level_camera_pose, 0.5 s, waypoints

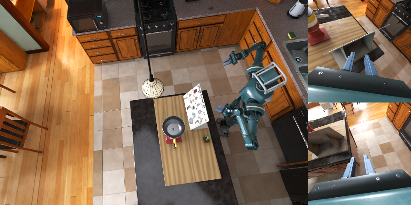R 641 1629 1147, -74 67 -7, -8 1 100, 24. L 500 1628 636, -60 67 43, 59 1 81, 29. Base. Camera 2900, -6 91 40, 100 7 0
R660907537426567493492501600024 L625907409440567543559501581029 B500500500

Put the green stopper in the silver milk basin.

B533572465
